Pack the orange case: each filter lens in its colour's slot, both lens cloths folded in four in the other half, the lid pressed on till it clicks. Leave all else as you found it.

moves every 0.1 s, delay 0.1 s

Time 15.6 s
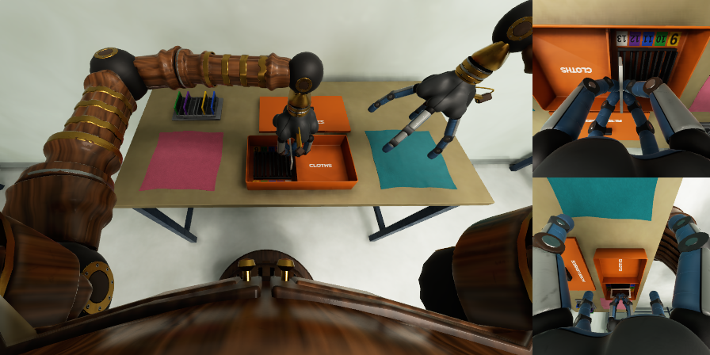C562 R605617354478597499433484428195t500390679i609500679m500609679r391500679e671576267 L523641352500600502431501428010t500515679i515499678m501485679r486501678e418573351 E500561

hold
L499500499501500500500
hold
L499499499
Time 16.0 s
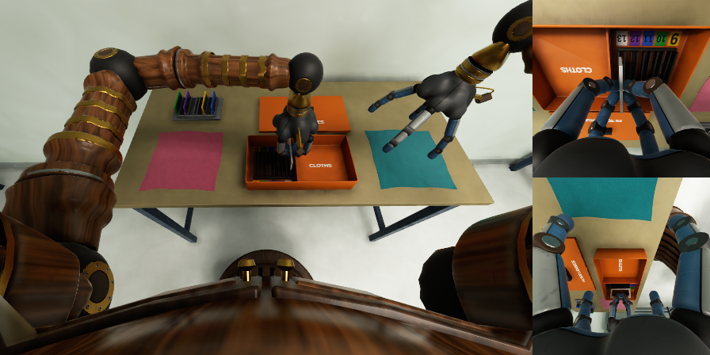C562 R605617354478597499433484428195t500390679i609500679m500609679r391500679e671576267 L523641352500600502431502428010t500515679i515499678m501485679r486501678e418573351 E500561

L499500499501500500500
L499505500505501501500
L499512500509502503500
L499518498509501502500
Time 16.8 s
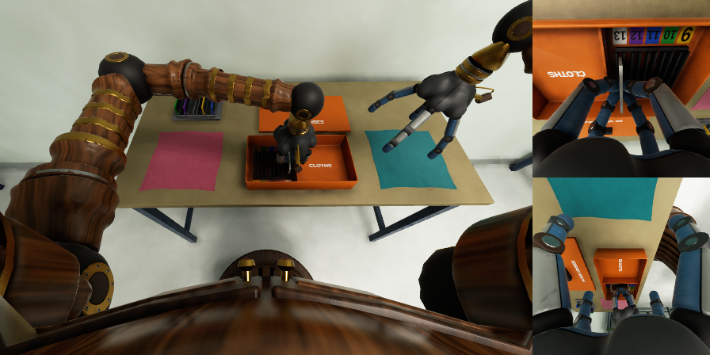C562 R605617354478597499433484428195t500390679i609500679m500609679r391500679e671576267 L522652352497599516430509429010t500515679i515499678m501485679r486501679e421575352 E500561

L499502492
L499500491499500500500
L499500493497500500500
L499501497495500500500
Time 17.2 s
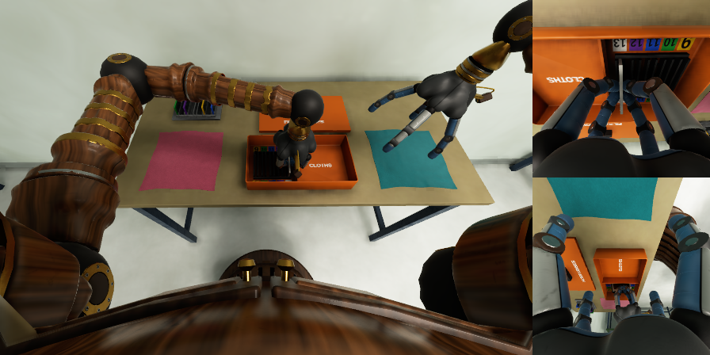C562 R605617354478597499433484428195t500390679i609500679m500609679r391500679e671576267 L522653350497599515430508429010t500515679i515499678m500485679r486501679e421576352 E500561

L499504501492500500500
L499505503490500500500
L499506503491500499500
L499504501494500499500
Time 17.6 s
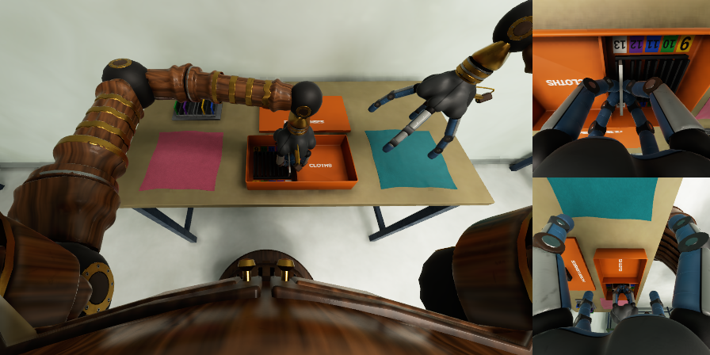C562 R605617354478597499433484428195t500390679i609500679m500609679r391500679e671576267 L523654351497600504430501429010t500515678i515499678m500485679r485500679e421578351 E500561

hold
hold
Lt500498499i498503499m498504498r503498498
Lt500499500i499501500m499501500r501499500
Lt500501500i501500500m500499500r499500500
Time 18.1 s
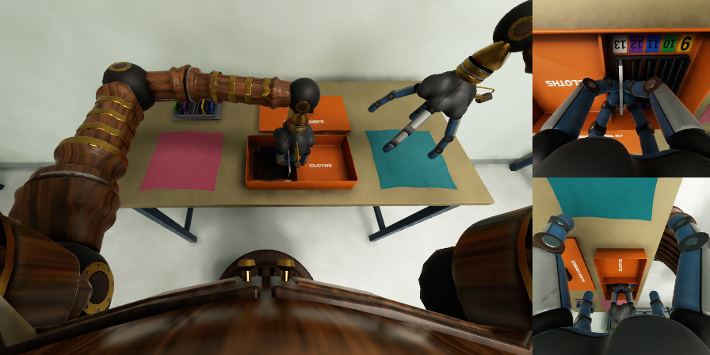C562 R605617354478597499433484428195t500390679i609500679m500609679r391500679e671576267 L522655351498600501430499429010t500514678i514498678m500485679r485500679e420580351 E500561

L499501497500500500500t500502500i502500500m500499500r499500500
Lt500503500i503501500m500498500r498500500
Lt500503500i503501500m500498500r497500500
Lt500505500i505501500m500495499r495500500
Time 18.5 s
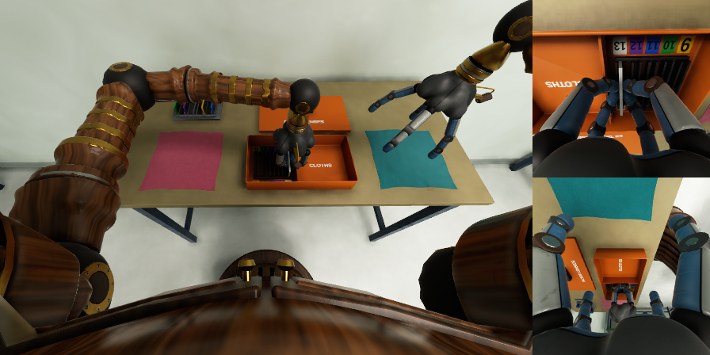C562 R605617354478597499433484428195t500390679i609500679m500609679r391500679e671576267 L522655351497600501430499429014t500516679i516498678m500482679r483500679e420580351 E500561

hold
Li503501501m500497500
Li502501501
L499497500i501501501
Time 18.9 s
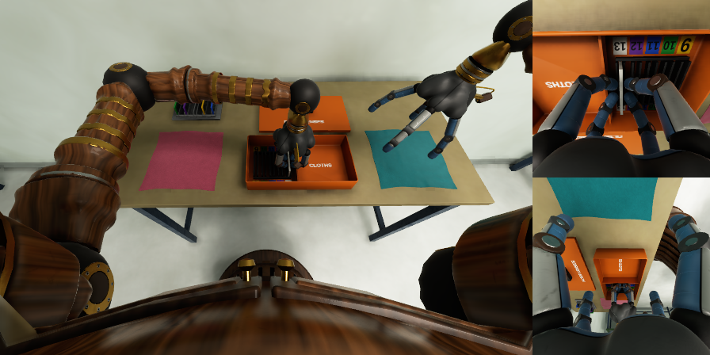C562 R605617354478597499433484428195t500390679i609500679m500609679r391500679e671576267 L522655351497600501430499429023t500521679i521499678m500478679r479500679e420580351 E500561

L498487500e500492501
L496477501t500503500i503501500m500498500r497500500e500484502
L487471508t500504500i504500500m500496500r496500500
L476471515t500504500i504500500
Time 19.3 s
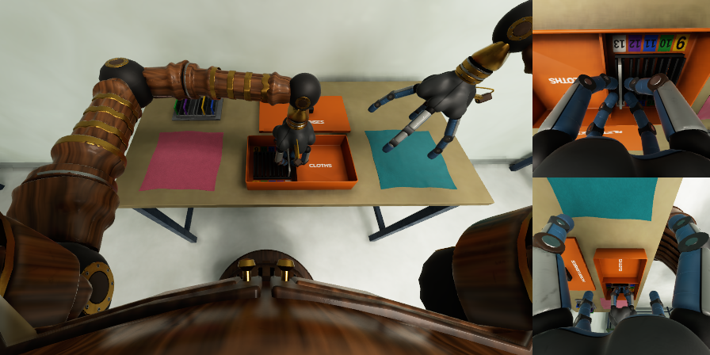C562 R605617354478597499433484428195t500390679i609500679m500609679r391500679e671576267 L522650351498600501430499429025t500522679i522500679m500478679r478500679e419577351 E500561

L466474522
L460481527
L457488529e465493489
L457495530500500500500e467495488
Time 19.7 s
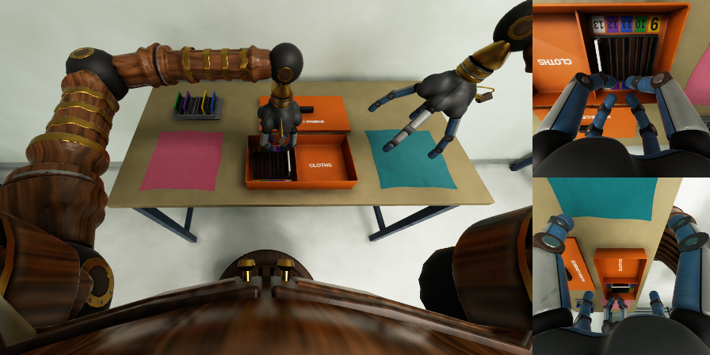C562 R605617354478597500433484428195t500390679i609500679m500609679r391500679e671576267 L508639361498600501430499429032t500526679i526500679m500474679r475500679e406571348 E500561

L457499530e468497487
L456500530e471499487
L456499530500500500500e474500487
L456499530e476500487
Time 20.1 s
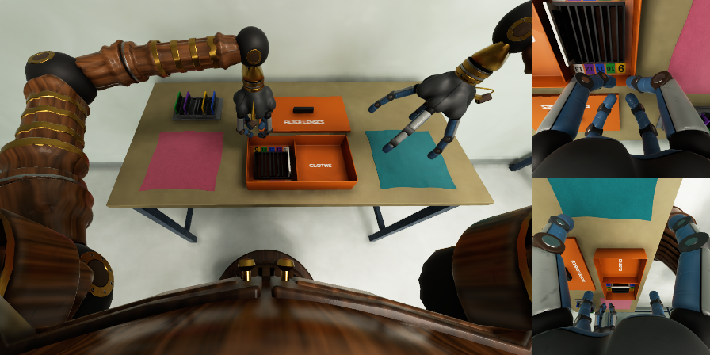C562 R605617354478597500433484428195t500390679i609500679m500609679r391500679e671577267 L489638375498600501430499429032t500526679i526500679m500474679r475500679e391570342 E500561

L456499530e479499488
L456500530e480499488
L457499530501499500500e484498490
L457499530e485498490
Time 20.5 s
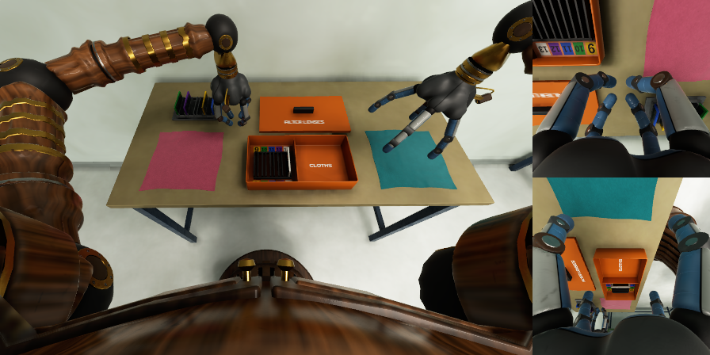C562 R606617354478597500433484428195t500390679i609500679m500609679r391500679e672577267 L468638390499600500430499429032t500526679i526500679m500474679r475500679e379569334 E500561

L456499530e487499491
L456499530500500500500e489499492
L456499530e494501495
L456499530e495498496
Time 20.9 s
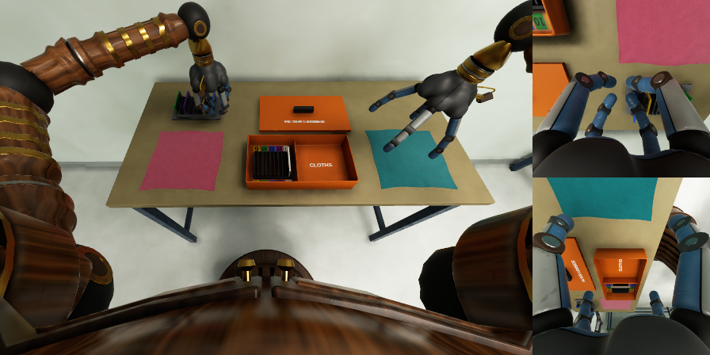C562 R606616354478597500433484428195t500390679i609500679m500609679r391500679e672576267 L448638404500600499430499429032t500526679i526500679m500474679r475500679e374568331 E500561

L456500530e498498499
L456500530e500500500
L457498530501500500500e502500501
L457500529e504501502
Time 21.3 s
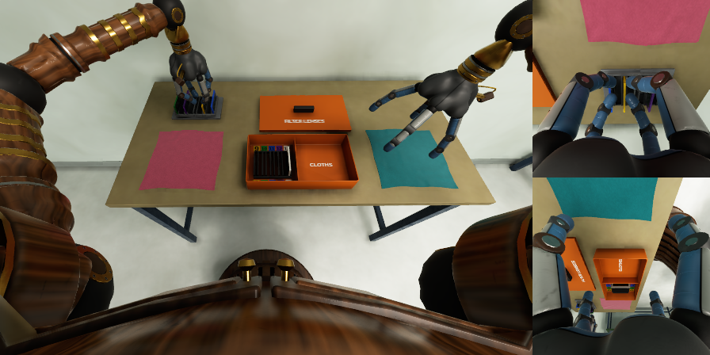C562 R606617354478597500433484428195t500390679i609500679m500609679r391500679e672576267 L429638417500600499430499429032t500526679i526500679m500474679r475500679e372568330 E500561

L459504528e508501506
L463507525501499500500e509501507
L476513516e509507507
L489517507
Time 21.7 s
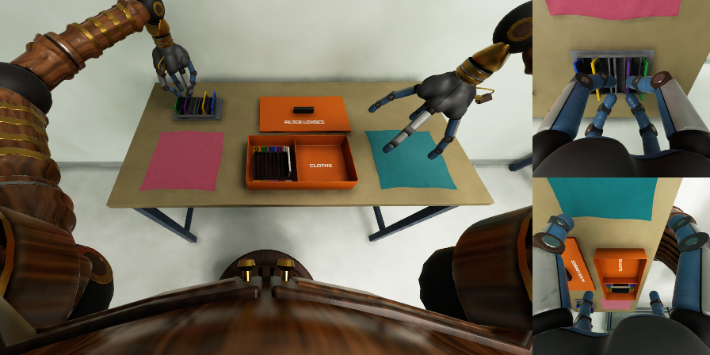C562 R606617354478597500433484428195t500390679i609500679m500609679r391500679e672577267 L414640428501600499430500428032t500526679i526500679m500474679r475500679e375568331 E500561

L498513501
L500504499
hold
hold
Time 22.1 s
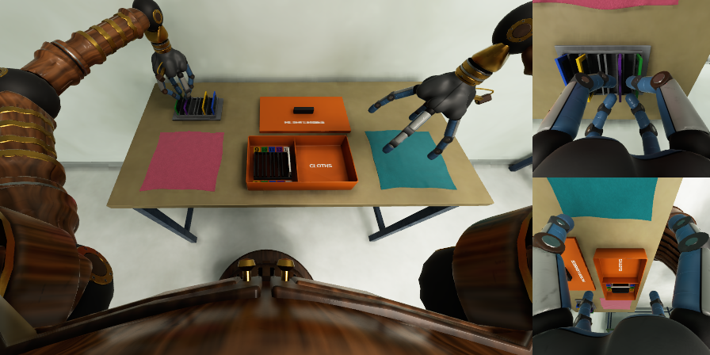C562 R606618354478597499433484428195t500390679i609500679m500609679r391500679e672577267 L411646430501600499430500428032t500526679i526500679m500474679r475500679e375572332 E500561

hold
L501509499
L502518499501501501500
L501522498
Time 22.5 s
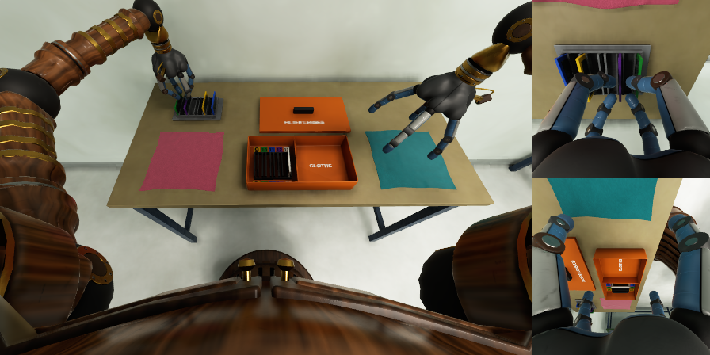C562 R606618354478597499433484428195t500390679i609500679m500609679r391500679e672577267 L411648430500600500430500428032t500526679i526500679m500474679r475500679e376574332 E500561

L500519498
L499511499
hold
hold
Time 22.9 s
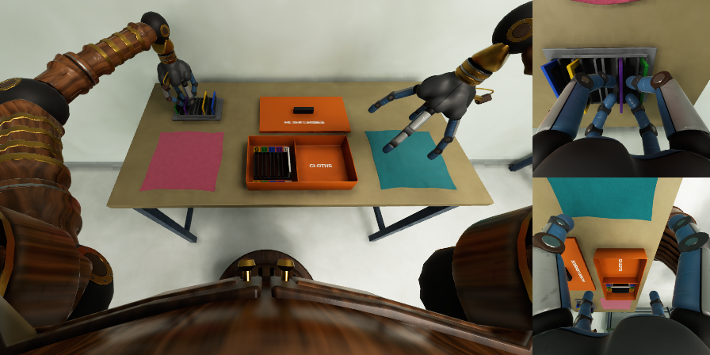C562 R606618354478597499433484428195t500390679i609500679m500609679r391500679e672577267 L412655430499600500430500429032t500526679i526500679m500474679r475500679e376577331 E500561

Lt500498500i497500500m500503500r503500500
Lt500492500i492500500m500509500r509500500
Lt500489500i488500500m500513500r513500500
Lt500489500i489500499r506500499
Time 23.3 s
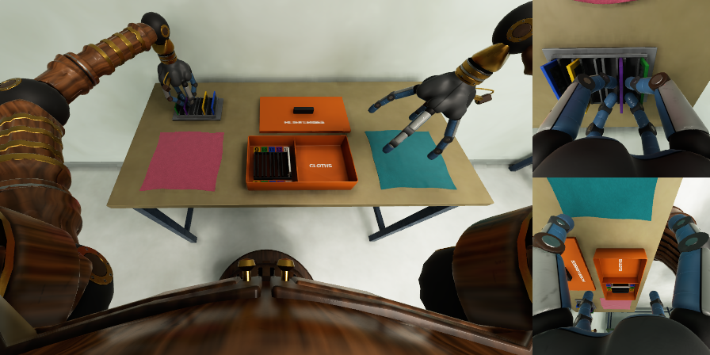C562 R606618354478597499433484428195t500390679i609500679m500609679r391500679e672577267 L412655430499600501430500429019t500519679i520500679m500481680r481500680e376577331 E500561

Lt500495500i494500499r507500499
Lt500499499m500504498r504500498
Lt500497497i493501496m499508495r509499496
Lt500494495i489501493m499512492r512499493
L500497498t500492495i488501493m499512493r512499493
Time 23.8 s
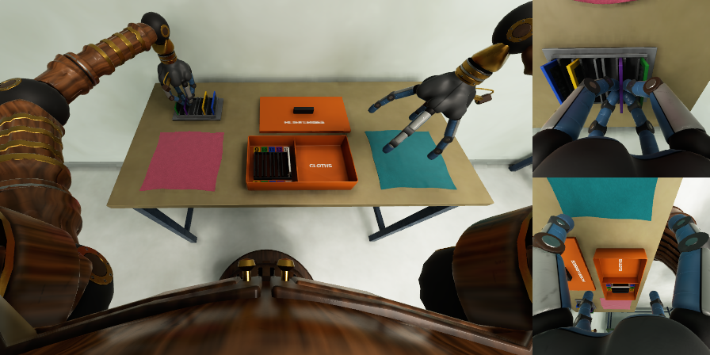C562 R606618354478597499433484428195t500390679i609500679m500609679r391500679e672577267 L412655430499600500430500429010t500516678i515499679m501486679r486501679e376577331 E500561

L500486498t500493496m498511494r511498494e502492503
L499475499i490502495e502486504
L499468499e501483502
L500468498e502483503
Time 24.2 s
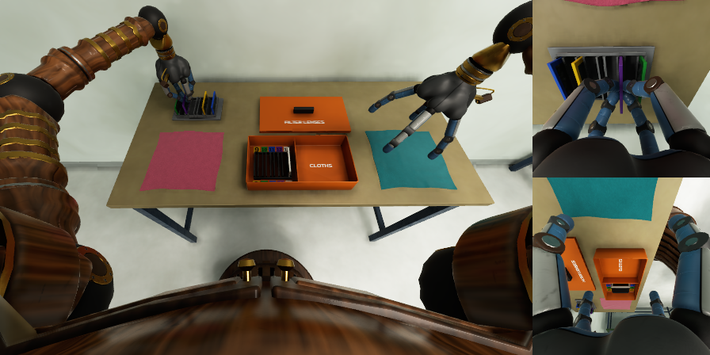C562 R606617354478597499433484428195t500390679i609500679m500609679r391500679e672577267 L412649430499600501430500429009t500515678i514499678m501486678r487502678e375573331 E500561

L499479499e504490504
hold
hold
Li490503494m497510494r510496494
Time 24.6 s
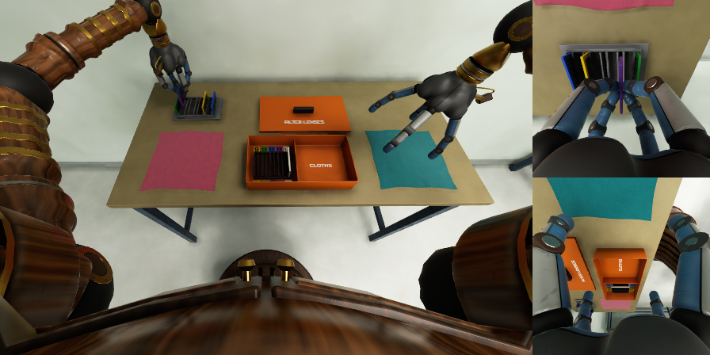C562 R606617354478597500433484428195t500390679i609500679m500609679r391500679e672577267 L411640430499600501430500429009t500515678i514499678m501486678r487502678e375568332 E500561

hold
L504496495t500495498i492504496m496508496r508496496
L512491489t500496498i494504497m496507496r506496497
L522486482i495504497m496506497
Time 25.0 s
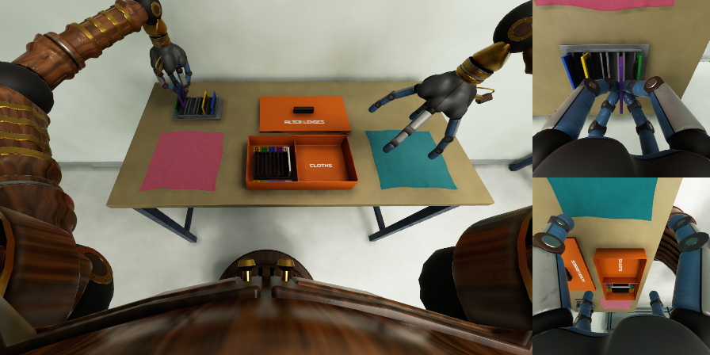C562 R606617354478597499433484428195t500390679i609500679m500609679r391500679e672577267 L412640430499600500430500429009t500515678i514499678m501486678r487501678e375568331 E500561

L531483475t500497498i496504497m497505497r505496497
L536485470i496504498r505496498e498494499
L539490468t500497499m496505498r504496498e499497499
L540495468i497504498m496504498e501501500
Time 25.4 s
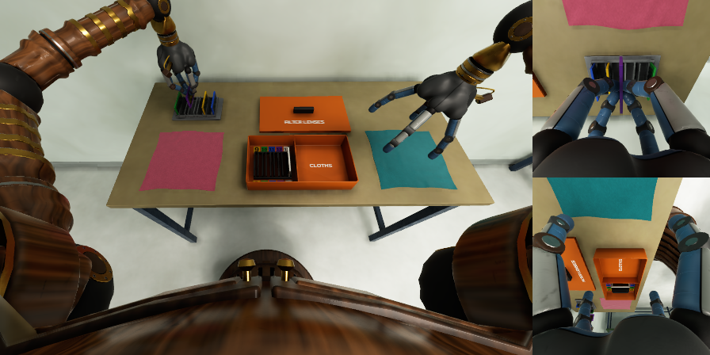C562 R606617354478597499433484428195t500390679i609500679m500609679r391500679e672577267 L425634420499600501430500429010t500515678i515499678m501486679r486501678e372566329 E500561

L541499468t500497499i497503498e503501502
L541500467500500499500e506502505
L541500467e508505506
L541498468e509501507
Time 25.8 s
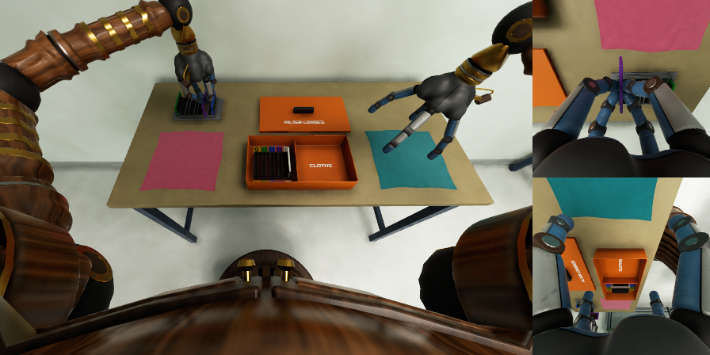C562 R606617354478597499433484428195t500390679i609500679m500609679r391500679e672577267 L444633406499600502430501429010t500515678i515499678m501486679r486501679e372566329 E500561

L541500467
L540501467i497503499
L540499468
L540500467e518502512
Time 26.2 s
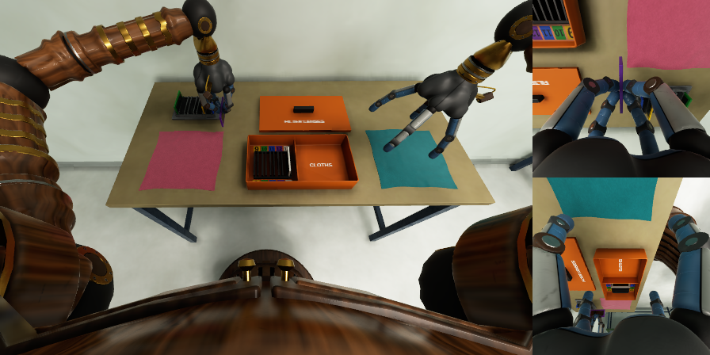C562 R606616354478597500433484428195t500390679i609500679m500609679r391500679e672576267 L462632392499600502430501429010t500515678i515499678m501486679r486501679e376566333 E500561

L540499467500500499500r504497498e520498513
L540499467
L540500467
L541498468
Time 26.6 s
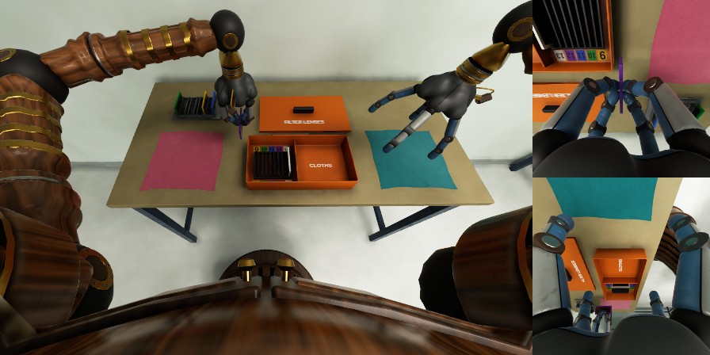C562 R606617354478597499433484428195t500390679i609500679m500609679r391500679e672576267 L483633377499600503430501428010t500515678i515499679m501486679r486501679e387566340 E500561

L540500467e530502515
L540500467500500500500e531498515
L540499468
L537502469
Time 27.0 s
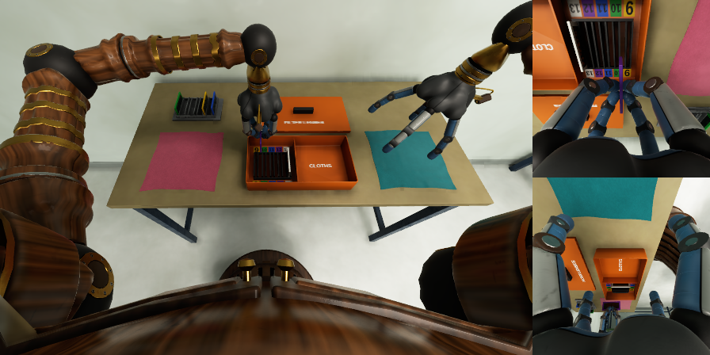C562 R605617354478597499433484428195t500390679i609500679m500609679r391500679e672577267 L499633364499600503430502428010t500515678i515499679m501486679r486501679e397566345 E500561

L532506473
L523513480500500499500
L512518489e512510503
L503515495
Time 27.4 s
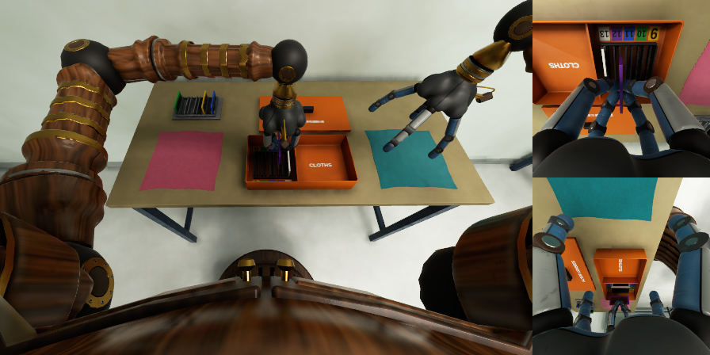C562 R605617354478597499433484428195t500390679i609500679m500609679r391500679e671576267 L513636353499600503430501428010t500515678i515499679m501486679r486501679e410568350 E500561

hold
L499500498
hold
hold
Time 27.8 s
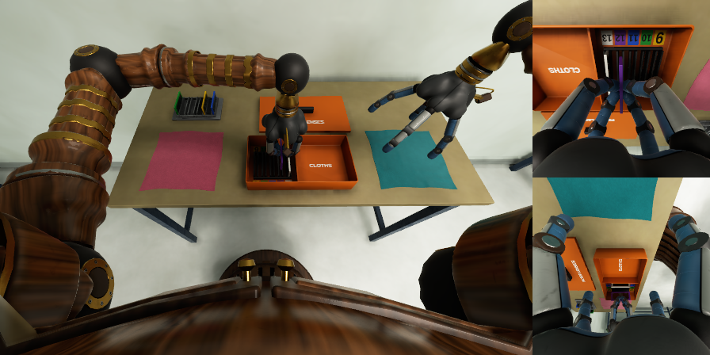C562 R605617354478597499433484428195t500390679i609500679m500609679r391500679e671577267 L515641352499600503430502428010t500515678i515499679m501486679r486501679e411570350 E500561

hold
hold
L500506501504500500500
L500514501507501501500
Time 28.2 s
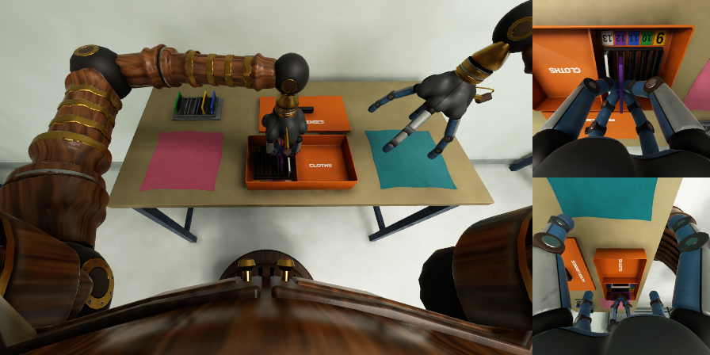C562 R605617354478597499433484428195t500390679i609500679m500609679r391500679e671577267 L515642353499600505430503428010t500515678i515499679m501486679r486501679e411571350 E500561

L500519499507501501500
L500520497505500500500
L499518497504500500500
L499514497503500500500e502505500
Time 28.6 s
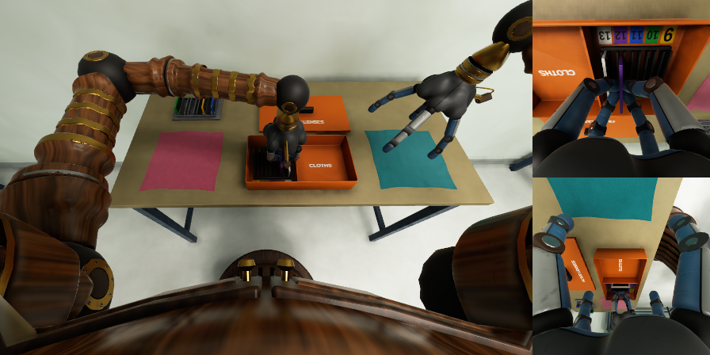C562 R605617354478597499433484428195t500390679i609500679m500609679r391500679e671577267 L515649353498599512430508429010t500515678i515499679m501486679r486501679e412573350 E500561

L499509495e502503500
L499503492e501503500
L499500491499500500500e501503500
L499499493498500500500e500502500
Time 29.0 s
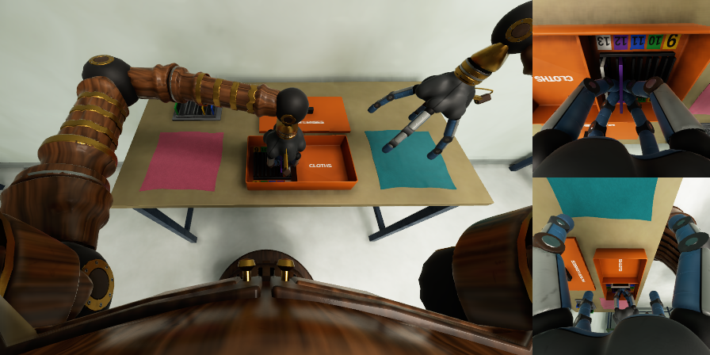C562 R605618354478597499433484428195t500390679i609500679m500609679r391500679e671577267 L515654351498599514430509429010t500515678i515499679m501486679r486501679e413576350 E500561

L499502497495500500500e500503500
L499504501492500500500
L499505503490500500500
L499505503491500500500
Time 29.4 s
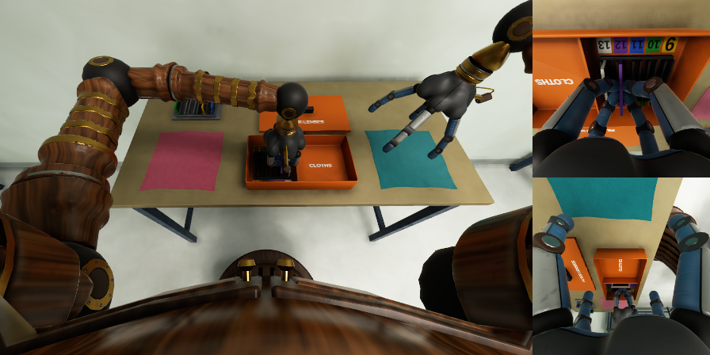C562 R605617354478597500433484428195t500390679i609500679m500609679r391500679e671576267 L515654350498600506430503429010t500515678i515499679m500485679r486501679e412576350 E500561

L499504501494500499500
hold
L499500497
hold
